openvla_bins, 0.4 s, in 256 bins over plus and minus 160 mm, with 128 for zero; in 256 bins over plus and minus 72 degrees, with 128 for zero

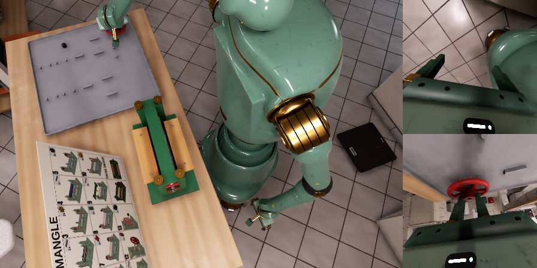R -367 -463 1151, -26 -26 93, -93 34 -16, 25. L 270 388 1300, -1 42 91, -35 -85 39, 110. Base. Camera 1765, 1 -42 -91

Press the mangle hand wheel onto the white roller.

128 117 103 128 128 128 0 128 128 128 128 128 128 255 128 128 128
